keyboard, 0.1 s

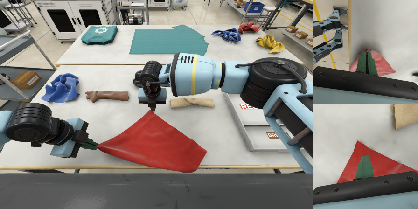R -18 469 341, -1 100 6, 100 1 -2, 0. L -236 453 158, 30 95 6, 4 -7 100, 2. Base. Head 0 52. Camera 1359, 0 79 62, 100 0 0

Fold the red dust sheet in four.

L> x2
